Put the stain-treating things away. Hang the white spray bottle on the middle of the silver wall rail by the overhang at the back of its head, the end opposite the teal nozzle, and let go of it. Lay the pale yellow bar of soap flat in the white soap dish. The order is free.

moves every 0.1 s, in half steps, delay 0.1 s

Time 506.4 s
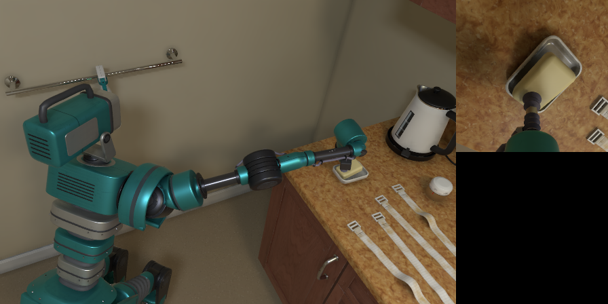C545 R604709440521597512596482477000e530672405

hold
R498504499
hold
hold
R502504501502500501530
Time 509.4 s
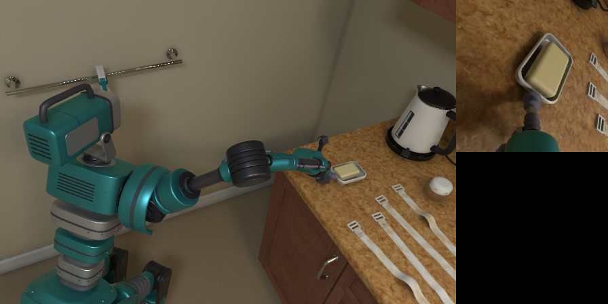C545 R596713437568568527573440468040e518646386

R528498513
R537498516
R543500518500498500500
R545500519
R545500519
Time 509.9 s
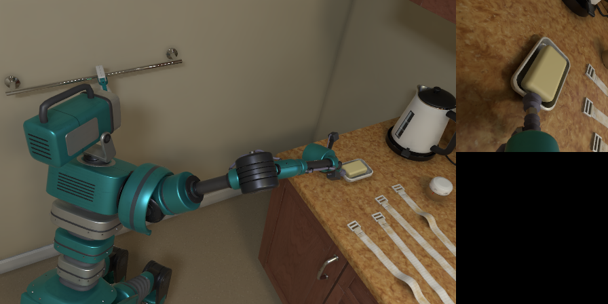C545 R605713442567568528574440469040e524655386

R547500520500498500500
R545500519
R542500517501498498500
R537500516
R530500512
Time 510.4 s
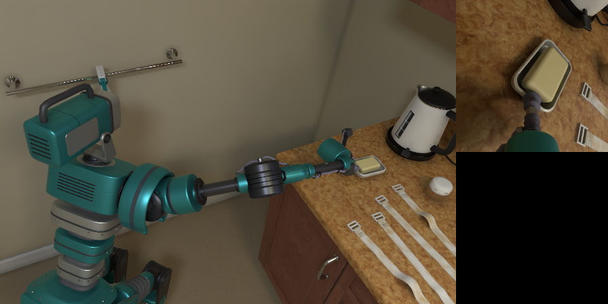C545 R617713447567569529574440470040e530667393

R520498510
R503492502
R487484494
R474472489
R468460487
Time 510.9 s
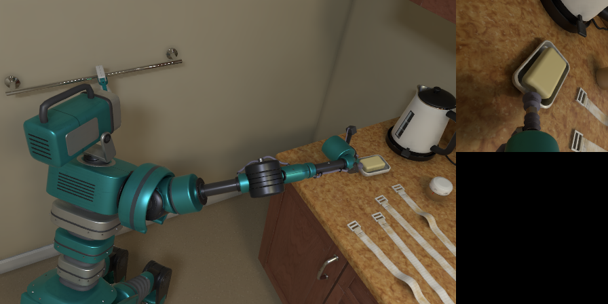C545 R619710447567568529574440470040e531670395

R465448485
R463440484
R466442483
R469448485
R476460490
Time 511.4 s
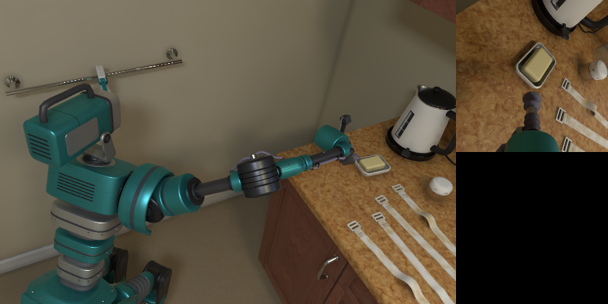C545 R609695443567568529574440470040e525657386

R485470493
R492484497
hold
R500500500
hold
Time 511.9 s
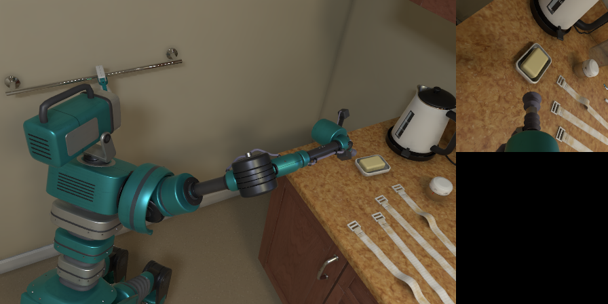C545 R606690442567568529574440470040e522652383

hold
hold
hold
hold
hold
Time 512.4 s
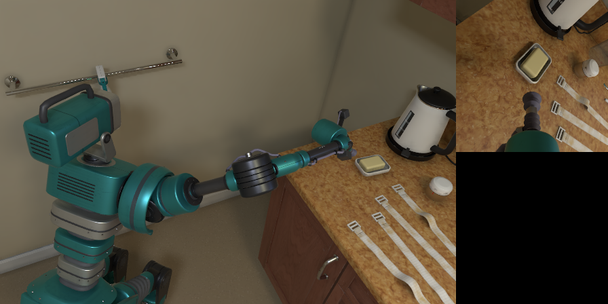C545 R606690442567568529574440470040e522652383

hold
hold
hold
hold
hold
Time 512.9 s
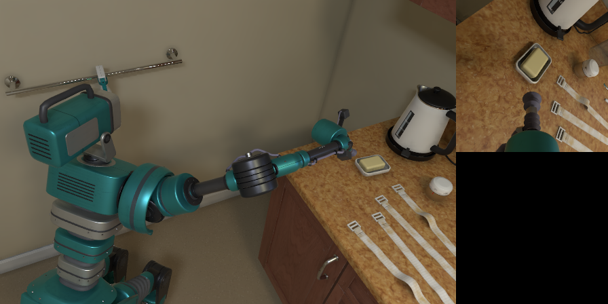C545 R606690442567568529574440470040e522652383

done
